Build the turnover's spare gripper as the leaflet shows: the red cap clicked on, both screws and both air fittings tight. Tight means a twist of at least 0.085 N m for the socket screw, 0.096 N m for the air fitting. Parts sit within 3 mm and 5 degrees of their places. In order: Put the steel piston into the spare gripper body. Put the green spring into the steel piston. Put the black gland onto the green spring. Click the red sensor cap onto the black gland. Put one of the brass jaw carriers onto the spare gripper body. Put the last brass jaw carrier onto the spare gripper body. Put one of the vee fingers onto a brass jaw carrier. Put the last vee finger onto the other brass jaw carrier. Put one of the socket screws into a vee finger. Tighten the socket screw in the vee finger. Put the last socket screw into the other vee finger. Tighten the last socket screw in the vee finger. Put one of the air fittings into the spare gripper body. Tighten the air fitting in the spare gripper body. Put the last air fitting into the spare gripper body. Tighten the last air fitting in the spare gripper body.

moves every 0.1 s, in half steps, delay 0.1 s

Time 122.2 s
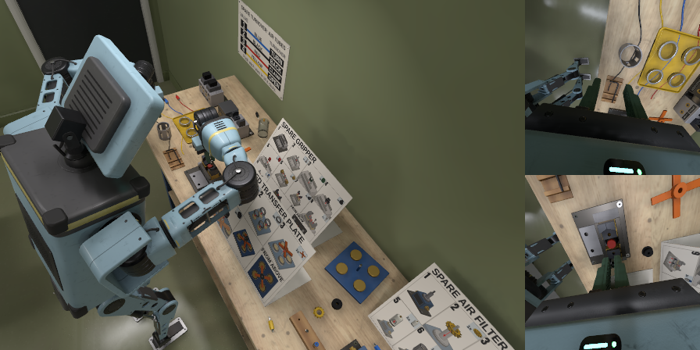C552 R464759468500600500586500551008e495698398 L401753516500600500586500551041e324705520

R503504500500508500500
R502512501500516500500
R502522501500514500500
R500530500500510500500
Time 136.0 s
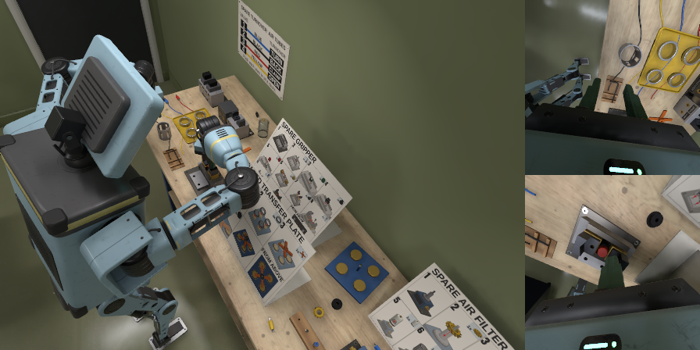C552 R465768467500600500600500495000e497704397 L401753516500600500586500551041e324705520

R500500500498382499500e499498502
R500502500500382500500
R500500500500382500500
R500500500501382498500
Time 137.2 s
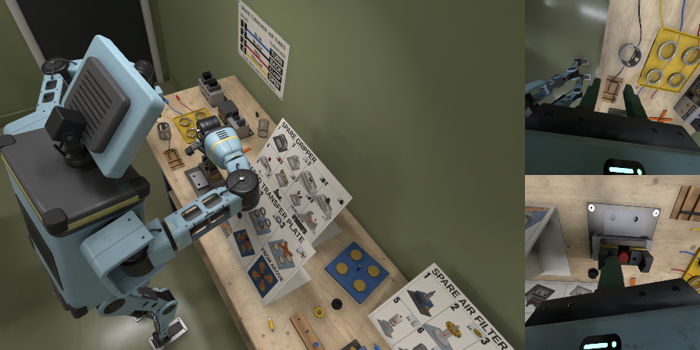C552 R465768467500600500413500549000e497705397 L401752516500600500586500551041e324705520

R498502499500382500500
R500502500501390498500
R500506500501430498500
R500510500500482500500
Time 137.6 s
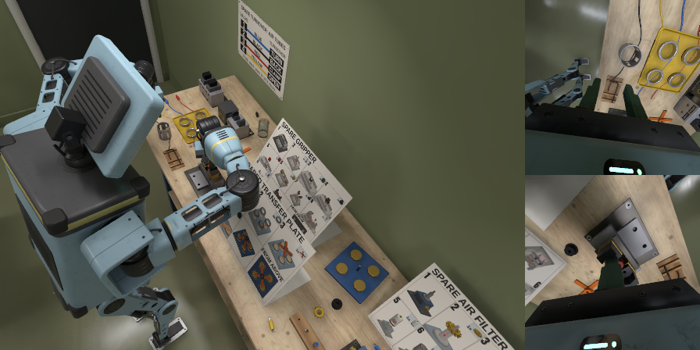C552 R465768467500600500402500478000e497706397 L401753516500600500586500551041e324705520

R500508500499546502500
R500506500499596502500
R500506500500616500500
R500506500500620500500e500494503
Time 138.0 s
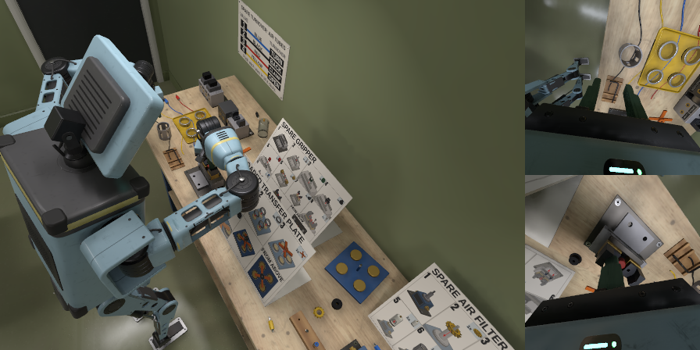C552 R465769467500600500406500533000e497707397 L401753516500600500586500551041e324705520

R500506500499620502500
R500506500499620502500
R500506500500620500500
R500506500500620500500
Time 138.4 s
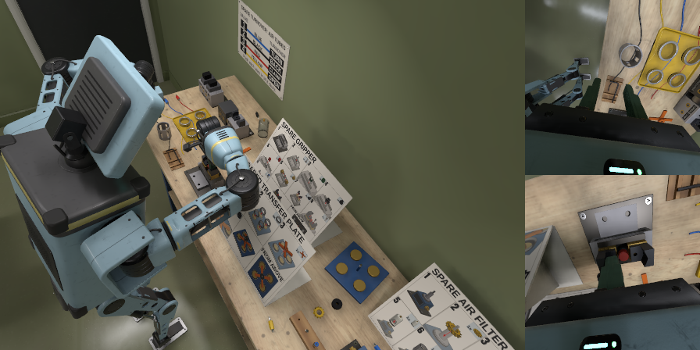C552 R465769467500600500466500594000e497706397 L401753516500600500586500551041e324706520

R500506500500620500500
R500506500499620502500
R500506500500620503500
R500506500502620501500e500494500
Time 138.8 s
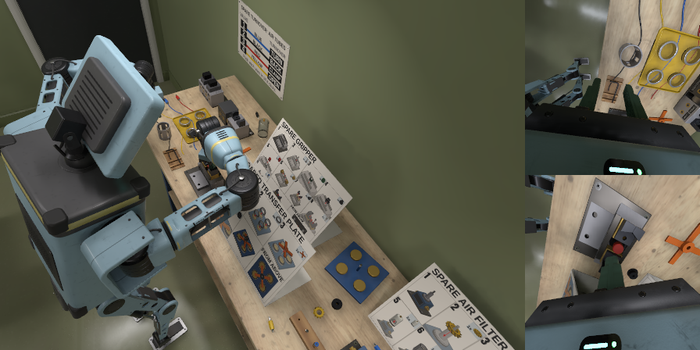C552 R465769467500600500542500591000e497706398 L401753516500600500586500551041e324706520

R500506500500620500500
R500506500500620500500
R500506500499620502500
R500506500499620502500
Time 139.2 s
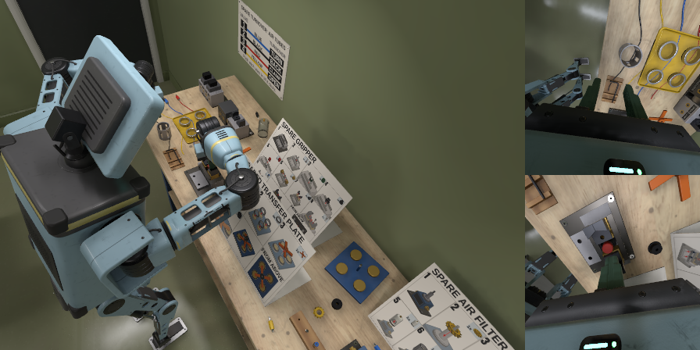C552 R465769467500600500597500524000e497705397 L401753516500600500586500551041e324706520

R500506500500620500500
R500506500500620500500
R500506500499620502500e499492502
R500506500499620502500
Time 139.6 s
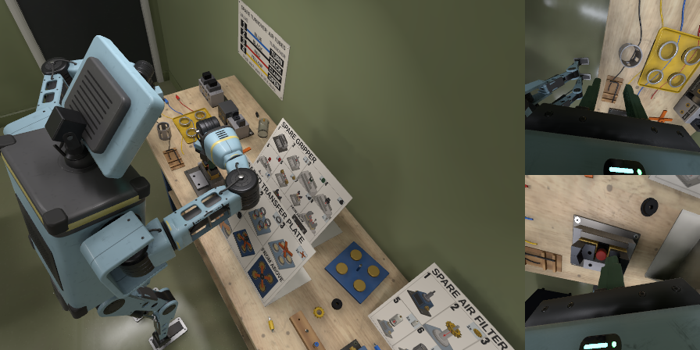C552 R465769467500600500572500431000e497704397 L401753516500600500586500551041e324706520

R500506500500620500500
R500506500500620500500
R500506500499618502500
R500506500499620502500
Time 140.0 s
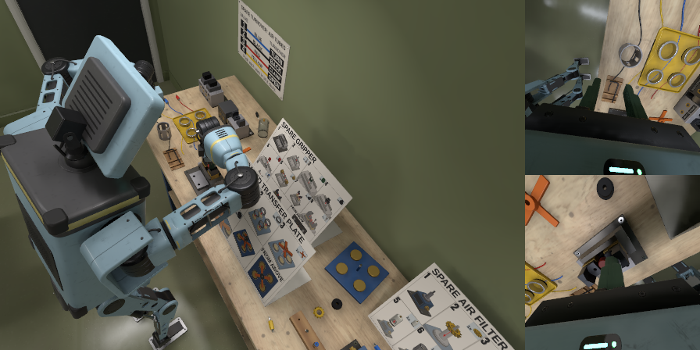C552 R465769467500600500492500400000e497703398 L401753516500600500586500551041e324706520

R500506500500622500500
R500506500500612500500
R500506500499570502500
hold
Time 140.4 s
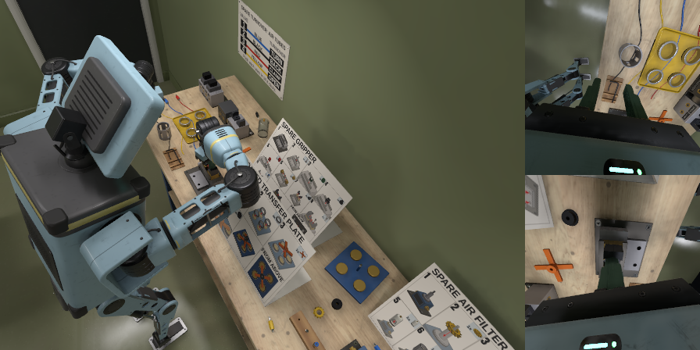C552 R465769467500600500427500432000e496702398 L401753516500600500586500551041e324706520

R500506500500506500500
hold
hold
R500500500
R500496500500492500500
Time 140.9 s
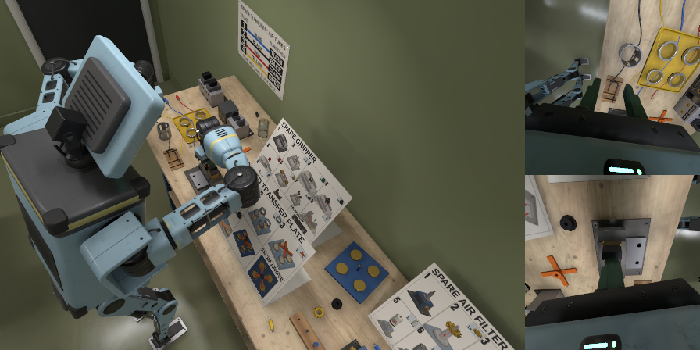C552 R465769467500600500425500433000e496702398 L401753516500600500586500551041e324706520

R500494500500450500500
R500496500500406500500
R500500500500388500500
R502500501500384500500e500500500
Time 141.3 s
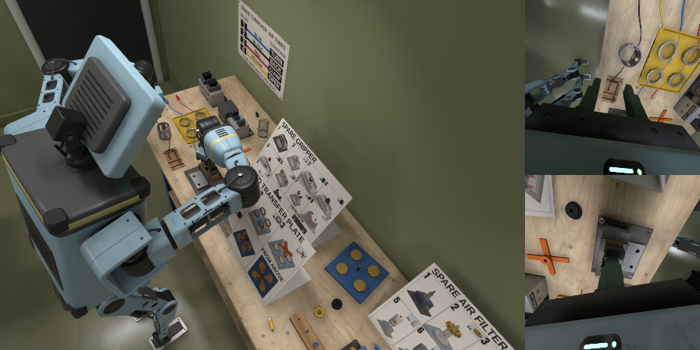C552 R465768467500600500465500406000e497703398 L401752516500600500586500551041e324706520

R502500501501384498500
R500500500501382498500
R498502499500380500500
R500500500500382500500
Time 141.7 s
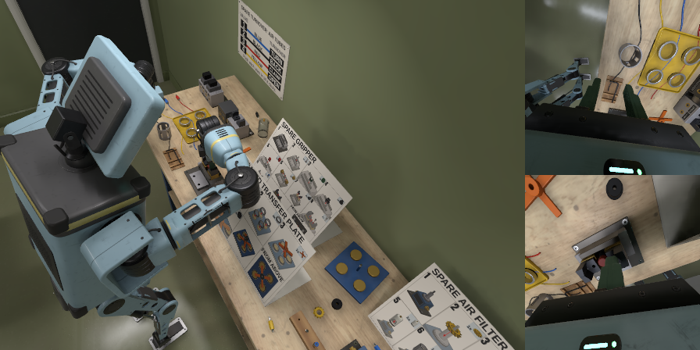C552 R465768467500600500550500414000e497704397 L401753516500600500586500551041e324706520

R500500500501384498500
R500500500501382498500
R500502500500382500500
R500502500500382500500e499498502
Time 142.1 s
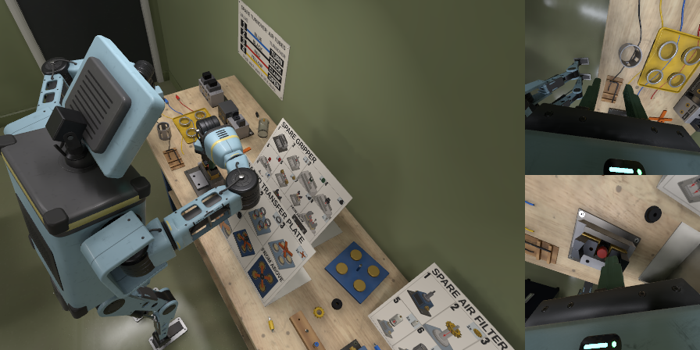C552 R465768467500600500599500485000e497705397 L401753516500600500586500551041e324706520

R500500500501382498500
R499498502501382498500
R500502500500382500500
R500502500500382500500
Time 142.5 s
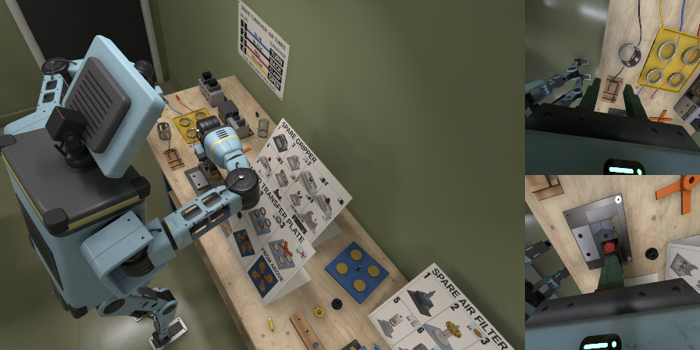C552 R465768467500600500574500567000e497705397 L401753516500600500586500551041e324706520

R500500500501382498500
R500500500501382498500
R500500500498382499500
R500500500498382499500
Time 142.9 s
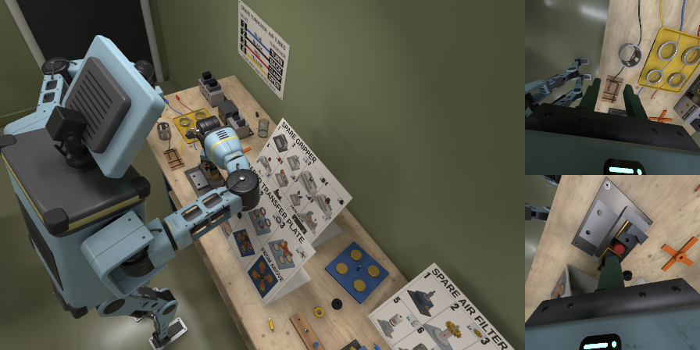C552 R465768467500600501506499600000e497706397 L401753516500600500586500551041e324706520

R500500500500382500500
R500500500500382500500e500496500
R500500500501384498500
R500500500501382498500
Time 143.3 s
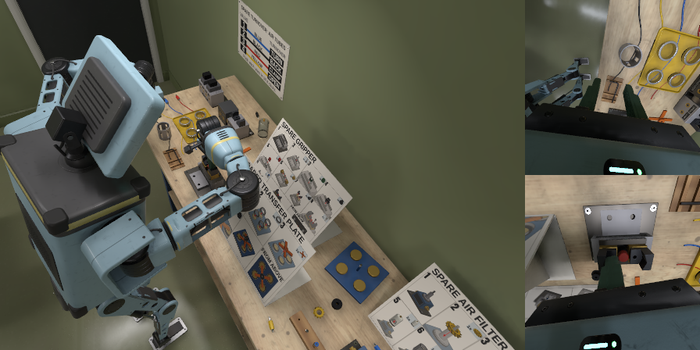C552 R465768467500600500419500559000e497706397 L401753516500600500586500551041e324706520

R500500500500380500500
R500502500498390499500
R500506500498432499500
R500510500500484500500
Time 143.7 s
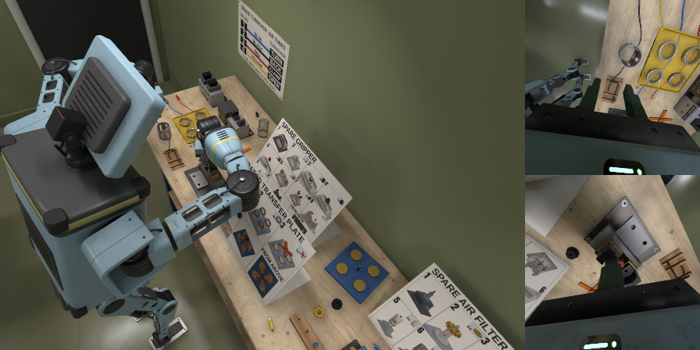C552 R465769467500600500402500481000e497707398 L401753516500600500586500551041e324706520

R500508500500546500500
R500506500500594500500
R500506500500614500500
R500506500500620500500e500496500
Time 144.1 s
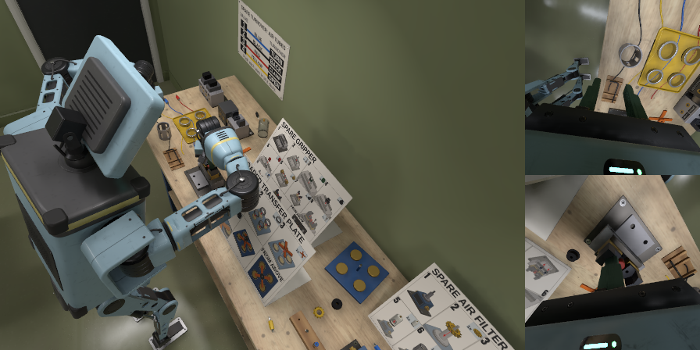C552 R465769467500600500402500522000e497707397 L401753516500600500586500551041e324706520

R500506500500622503500
R500506500500620503500
R500506500499620502500
R500506500500620500500
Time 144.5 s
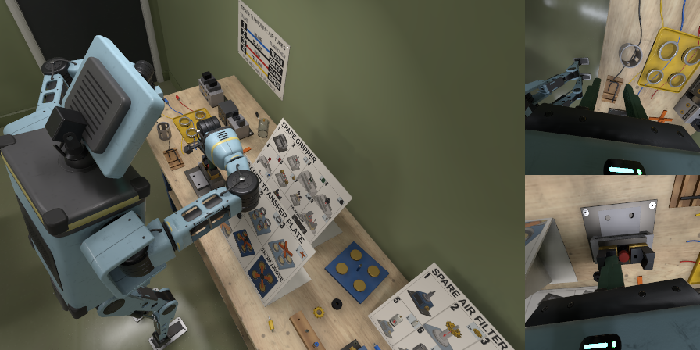C552 R465769467499600500447500585000e497707397 L401753516500600500586500551041e324706520

R499506502500618500500
R499506502500618500500
R499506502499620502500e500496500
R499506502502620501500
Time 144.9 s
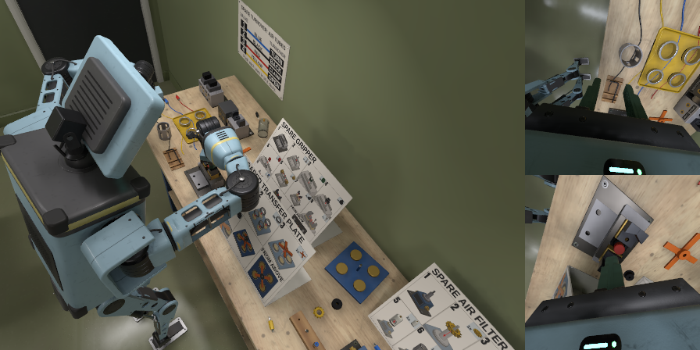C552 R465769467500600500532500595000e497707398 L401753516500600500586500551041e324706520

R499506502502620501500
R499506502500620500500
R499506502499620502500
R500506503502620501500
